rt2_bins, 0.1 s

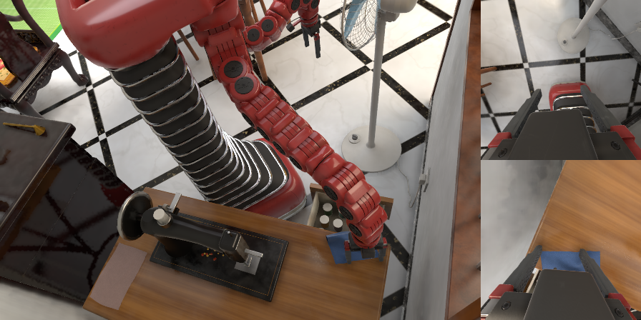R 170 -771 754, -5 -9 -99, -91 41 0, 76. L 499 62 774, 0 0 -100, 0 -100 0, 80. Camera -41 -1014 1811, 3 58 -81, 88 -40 -26

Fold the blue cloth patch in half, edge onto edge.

0 127 129 128 127 127 126 11 128 128 128 128 128 128 0
